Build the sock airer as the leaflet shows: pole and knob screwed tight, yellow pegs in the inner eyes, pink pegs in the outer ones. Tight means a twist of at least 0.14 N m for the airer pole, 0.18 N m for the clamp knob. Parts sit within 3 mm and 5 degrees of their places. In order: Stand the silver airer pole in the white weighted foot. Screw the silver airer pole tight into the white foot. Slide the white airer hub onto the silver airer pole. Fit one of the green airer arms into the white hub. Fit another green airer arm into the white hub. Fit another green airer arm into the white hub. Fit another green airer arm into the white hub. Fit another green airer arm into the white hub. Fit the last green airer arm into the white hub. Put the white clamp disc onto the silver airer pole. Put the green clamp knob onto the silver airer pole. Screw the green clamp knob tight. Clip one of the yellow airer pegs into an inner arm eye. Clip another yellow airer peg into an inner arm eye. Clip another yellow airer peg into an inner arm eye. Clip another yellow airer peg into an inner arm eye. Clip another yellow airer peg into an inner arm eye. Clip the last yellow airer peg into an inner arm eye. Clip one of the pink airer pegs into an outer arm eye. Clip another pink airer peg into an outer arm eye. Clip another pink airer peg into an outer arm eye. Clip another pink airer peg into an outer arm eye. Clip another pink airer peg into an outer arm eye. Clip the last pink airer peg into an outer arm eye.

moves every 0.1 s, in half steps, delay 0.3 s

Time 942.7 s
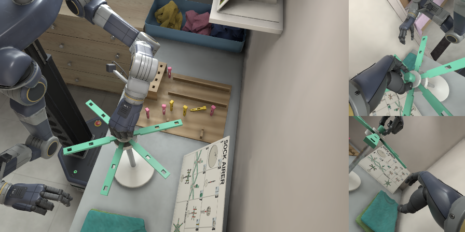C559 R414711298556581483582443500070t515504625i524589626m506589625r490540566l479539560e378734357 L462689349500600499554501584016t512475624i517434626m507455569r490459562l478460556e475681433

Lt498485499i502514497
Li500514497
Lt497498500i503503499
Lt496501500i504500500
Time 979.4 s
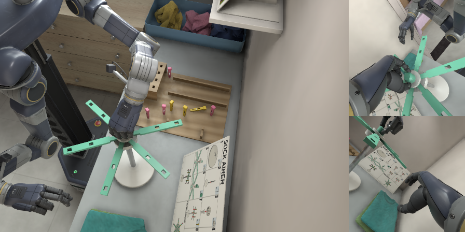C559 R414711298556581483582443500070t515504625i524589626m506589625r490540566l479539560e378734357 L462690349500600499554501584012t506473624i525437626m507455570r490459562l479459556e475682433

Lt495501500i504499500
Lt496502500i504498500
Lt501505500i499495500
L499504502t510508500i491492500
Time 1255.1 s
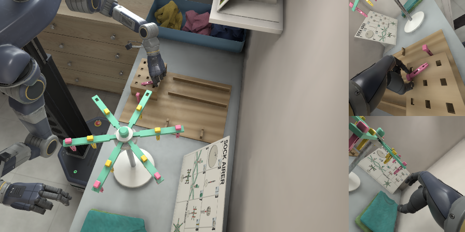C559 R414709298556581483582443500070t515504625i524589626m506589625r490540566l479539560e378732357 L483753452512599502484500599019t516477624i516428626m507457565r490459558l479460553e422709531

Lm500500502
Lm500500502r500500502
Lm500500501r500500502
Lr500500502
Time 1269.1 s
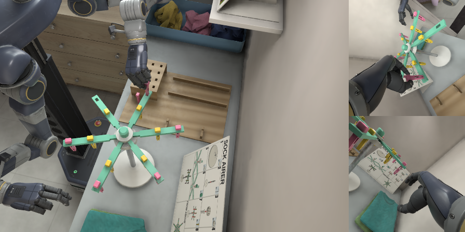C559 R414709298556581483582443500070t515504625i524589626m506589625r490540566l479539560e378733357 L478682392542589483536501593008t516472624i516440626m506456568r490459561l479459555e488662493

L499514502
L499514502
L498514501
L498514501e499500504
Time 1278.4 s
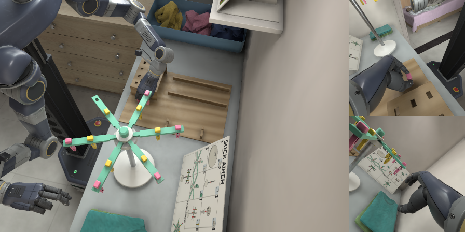C559 R414709298556581483582443500070t515504625i524589626m506589625r490540566l479539560e378733357 L463756433464593512531500595008t515470625i516438626m506457574r490460566l479461559e456707518

Lm500500497r500500497l501499498
Lm500500497l501499498
Lt500493499m500500497r500500497l500499498
hold
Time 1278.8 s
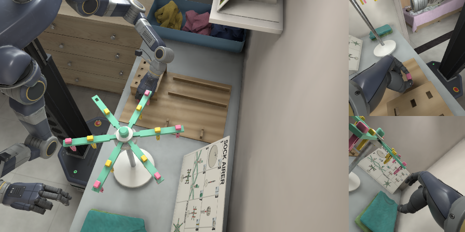C559 R414709298556581483582443500070t515504625i524589626m506589625r490540566l479539560e378733357 L463756433464593512531500595007t515469624i515438625m506456571r490460563l479461556e456707518

L500496500m500500497r500499498l500500498
L498490501
L498482501
L499476502m500499499r499499499l500499499
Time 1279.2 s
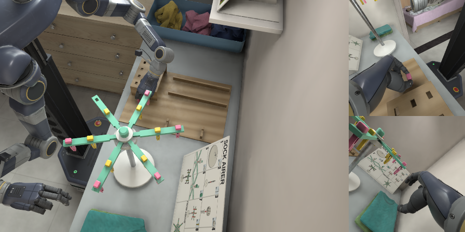C559 R414709298556581483582443500070t515504625i524589626m506589625r490540566l479539560e378733357 L463756433464593512531500595007t515469624i515438625m507456568r490460559l479460554e456707518

L500476500
L500480500
hold
hold
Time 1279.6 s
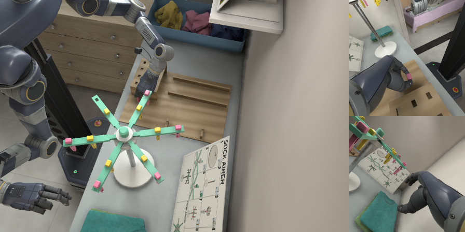C559 R414709298556581483582443500070t515504625i524589626m506589625r490540566l479539560e378733357 L463752433464593512531500595007t515469625i515438625m507456565r490458558l479459552e456706518

L498502501
hold
L500500500
L500490500500498500500e504490505
L501476502500496500500
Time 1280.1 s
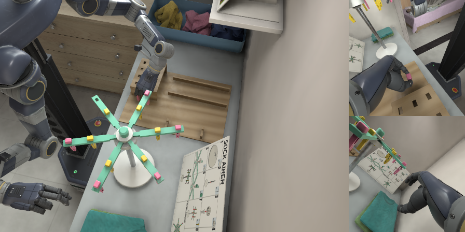C559 R414709298556581483582443500070t515504625i524589626m506589625r490540566l479539560e378733357 L463749433464593512531500595008t515469625i515438625m507455565r490458558l479459552e457705519

L501460502500492500500
L499446498500488500500
L496434495500484500500
L495426491500480500500e510474514
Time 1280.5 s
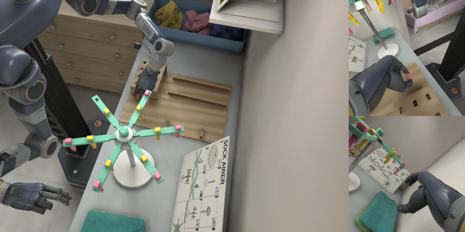C559 R414709298556581483582443500070t515504625i524589626m506589625r490540566l479539560e378733357 L463745433464593511529500596008t515469625i515438625m507455565r490458558l479459552e458703519

L496424487500478500500
L495424483501474502500
L492432481501472502500
L491438482500472500500e514472506
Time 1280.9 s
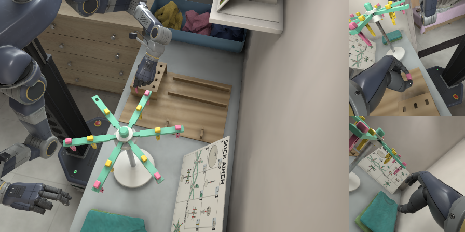C559 R414709298556581483582443500070t515504625i524589626m506589625r490540566l479539560e378733357 L463729431463593506516500599008t515469625i515438625m507455565r490458558l479459552e459699522

L490438480500472500500
L489440478501472502500
L487440477501472502500
L486440475500472500500
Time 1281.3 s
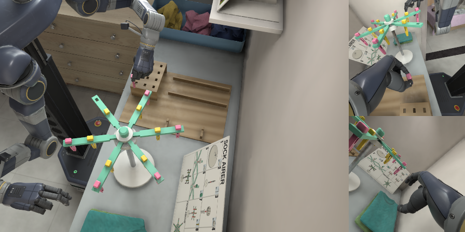C559 R414709298556581483582443500070t515504625i524589626m506589625r490540566l479539560e378733357 L461714427463593499495499600008t515469625i515438625m507455565r490458558l479459552e462694523

L483438470500472500500e536446487
L480436466501472502500
L477434465501472502500
L476436461500474500500t501492498e547420461
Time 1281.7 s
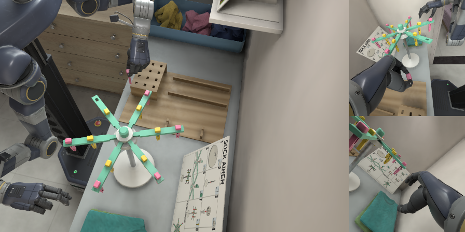C559 R414709298556581483582443500070t515504625i524589626m506589625r490540566l479539560e378733357 L459699421464593491474499597008t515469625i515438625m507455565r490458558l479459552e468686522

L473440456500474500500
L469446451499476502500
L462452447499478502500
L457460444498480501500e525408420
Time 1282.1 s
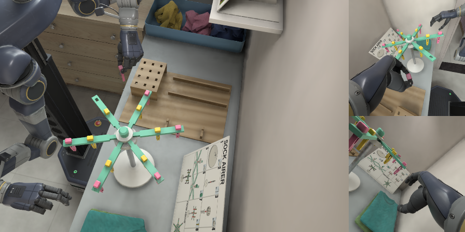C559 R414709298556581483582443500070t515504625i524589626m506589625r490540566l479539560e378733357 L454685412466593485455498589007t515469625i515438625m507455565r490458558l479459552e478669516

L452476441500484500500
L449492440500488500500
L451508446500492500500
L457516454498494501500e504476420
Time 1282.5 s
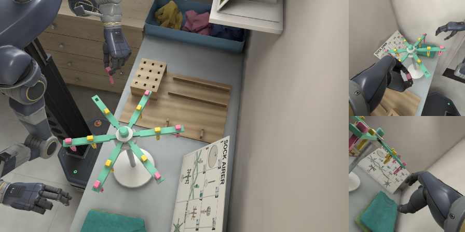C559 R414709298556581483582443500070t515504625i524589626m506589625r490540566l479539560e378733357 L446674400469593479441499581007t515469625i515438625m507455565r490458558l479459552e485650500

L470516467e506506434
L480516481
L489510491
L498504499500498500500
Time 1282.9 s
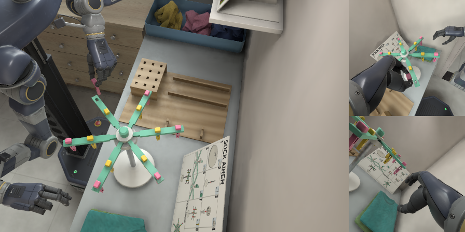C559 R413709298556581483582443500070t515504625i524589626m506589625r490540566l479539560e378733357 L436675388470593477437498578007t515469625i515438625m507455565r490458558l479459552e487638480

hold
L499504502500500500500
hold
hold
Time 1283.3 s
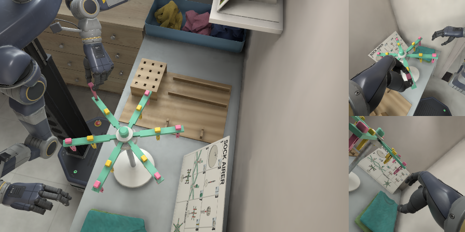C559 R414709298556581483582443500070t515504625i524589626m506589625r490540566l479539560e378733357 L434677386470592477436498577007t515469625i515438625m507455565r490458558l479459552e488639474

L498504501
L500510500
L499514498
L499512498
L498510501
L499508502
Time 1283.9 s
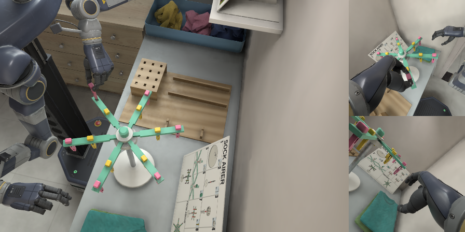C559 R413709298556581483582443500070t515504625i524589626m506589625r490540566l479539560e378733357 L434678386470593477436498577007t515469625i515438625m507455565r490458558l479459552e488640474

L499508502
L499510502
L499510502
L499508502
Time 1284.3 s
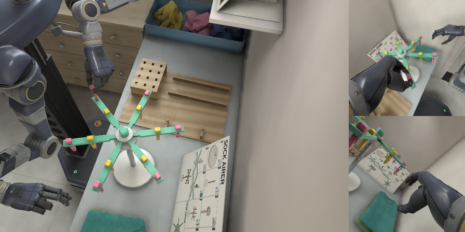C559 R414709298556581483582443500070t515504625i524589626m506589625r490540566l479539560e378733357 L434679385470592477436498577007t515469625i515438625m507455565r490458558l479459552e488641474

hold
hold
L500504500
L500506500
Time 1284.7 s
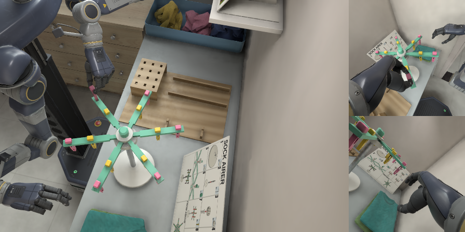C559 R414709298556581483582443500070t515504625i524589626m506589625r490540566l479539560e378733357 L434681386470592477437498577007t515469625i515438625m507455565r490458558l479459552e488641474

L498510501
L498512501
L499512502
L499514502
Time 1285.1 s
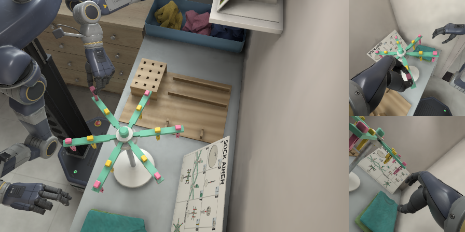C559 R414709298556581483582443500070t515504625i524589626m506589625r490540566l479539560e378733357 L434681386470592477436498577007t515469625i515438625m507455565r490458558l479459552e488642474

L501514502
L499514502
L499514502
L498512501
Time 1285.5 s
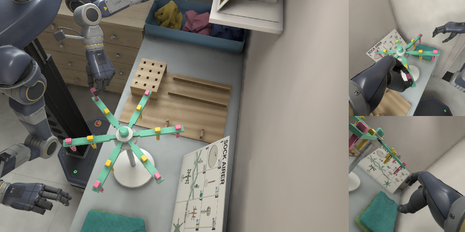C559 R414709298556581483582443500070t515504625i524589626m506589625r490540566l479539560e378733357 L434684386470593477436498577007t515469625i515438625m507455565r490458558l479459552e489643473

L498512501
L499514502
L499514502
L500514500
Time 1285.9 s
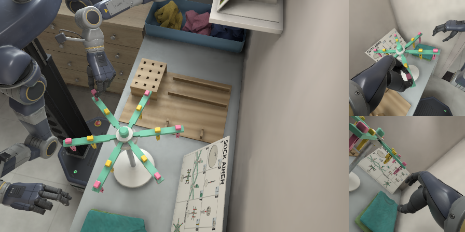C559 R414709298556581483582443500070t515504625i524589626m506589625r490540566l479539560e378733357 L434686386469592477436498577007t515469625i515438625m507455565r490458558l479459552e489644473

L498514501
L498514501
L498514501
L498514501e500498500
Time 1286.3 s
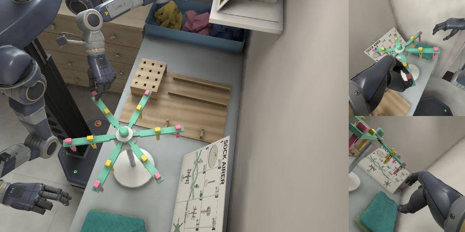C559 R414709298556581483582443500070t515504625i524589626m506589625r490540566l479539560e378733357 L435689386470592477436498577007t515469625i515438625m507455565r490458558l479459552e489645473

L499514502
L501512502
L501514502
L501512502
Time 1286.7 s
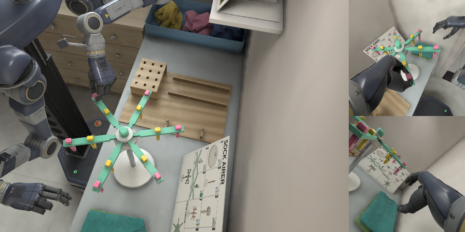C559 R414709298556581483582443500070t515504625i524589626m506589625r490540566l479539560e378733357 L434691385470592477436498577007t515469625i515438625m507455565r490458558l479459552e489646473

L499510502
L498508501
L498506501
L500506500
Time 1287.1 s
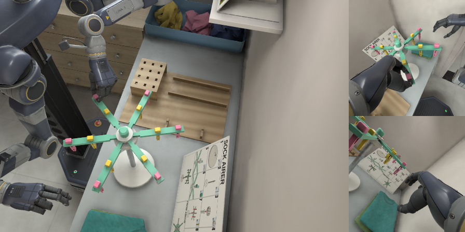C559 R414709298556581483582443500070t515504625i524589626m506589625r490540566l479539560e378733357 L435693386470592477436498577007t515469625i515438625m507455565r490458558l479459552e489647473

L498508501
L498508501
L498502501
L501500502
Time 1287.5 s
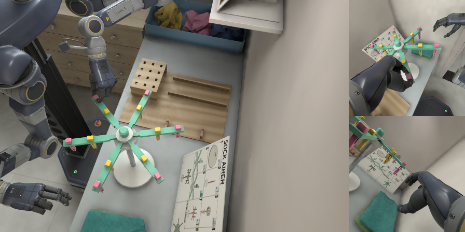C559 R413709298556581483582443500070t515504625i524589626m506589625r490540566l479539560e378733357 L435694386470592477436498577007t515469625i515438625m507455565r490458558l479459552e490648473

hold
hold
hold
hold
